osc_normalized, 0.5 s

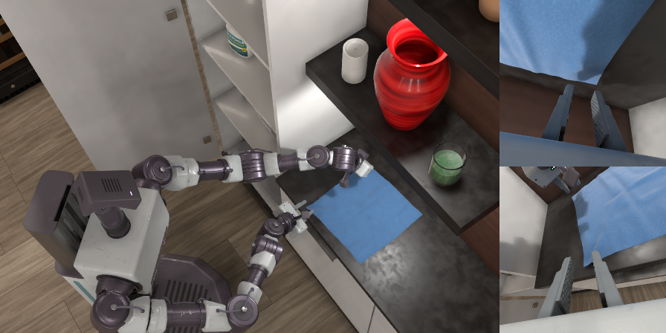R 517 333 46, 41 73 -55, 71 -63 -31, 30. L 693 532 33, 34 43 -83, -78 62 0, 30. Camera 685 -598 2037, -17 46 -87, 98 19 -9

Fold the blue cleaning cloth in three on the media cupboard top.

[0.018, 0.031, -0.004, -0.161, -0.301, 0.198, 0.43, -0.003, -0.008, 0.040, -0.001, 0.016, 0.001, 0.43]
